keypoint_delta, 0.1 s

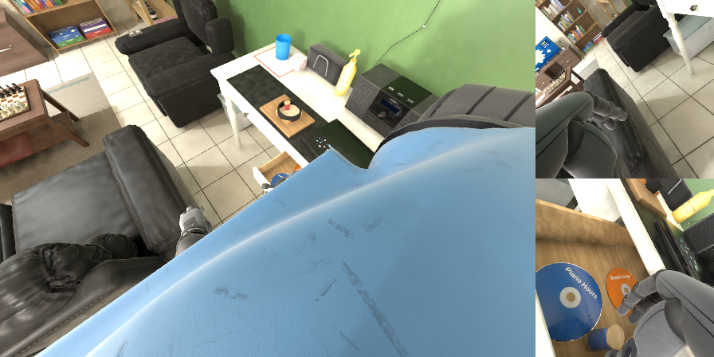R 125 729 312, 20 98 -9, 39 0 92, 44, tips 17 16 124, 26 77 125, 6 77 124, -13 40 66. L -200 591 118, 0 100 0, 60 0 -80, 96, tips 17 13 122, 29 -106 123, 6 -107 125, -18 -107 121. Camera 1453, 0 90 44, 100 0 0

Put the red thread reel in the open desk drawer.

R499455500498500495501500504t500500500i500500500m500500500r500500500 L500500500500500500500500500
